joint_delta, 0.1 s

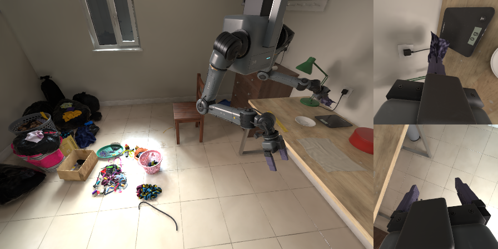R joints -16 8 0 123 -16 -71 21, 445 -249 1013, 57 0 -82, 0 -100 0, 94. L joints -27 22 29 102 13 -47 -50, 328 694 1000, 40 70 -59, -29 -51 -81, 2. Torso joints 607. Base. Camera 586 -888 1607, -64 47 -60, 60 80 0

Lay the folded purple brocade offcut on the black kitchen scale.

R498498503502497500499500 L498498500502501500500503 B544524501
